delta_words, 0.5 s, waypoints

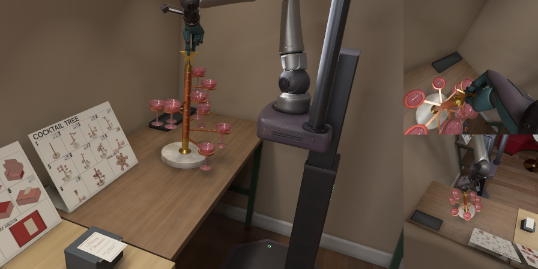R -36 282 1473, -1 100 0, 15 0 99, 0, tips 16 39 124, 25 51 126, 3 53 125, -10 43 56, -22 42 51. Base. Camera 775, 2 41 91, 100 -6 0

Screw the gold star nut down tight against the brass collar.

R right 1 cw 13t505530485i494484493m502489494r499500500l501499501 B500500500
